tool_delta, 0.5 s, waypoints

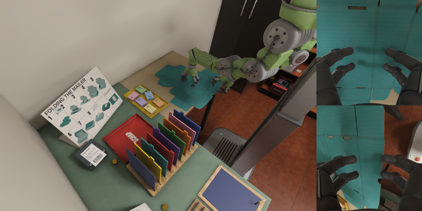R 440 870 934, -38 87 32, 67 50 -55, 44, tips 18 -30 130, 18 30 130, -18 30 130, -18 -30 130. L 241 875 990, 0 100 0, -77 0 64, 60, tips 18 38 139, 18 -38 139, -18 -38 139, -18 38 139. Base. Camera 1680, 0 76 65, 100 0 0

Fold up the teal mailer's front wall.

R498510518500500500501t500500500i500501500m500501500r500500500 L500499510500500500499t500500500i500500500m500500500r500500500 B500500500
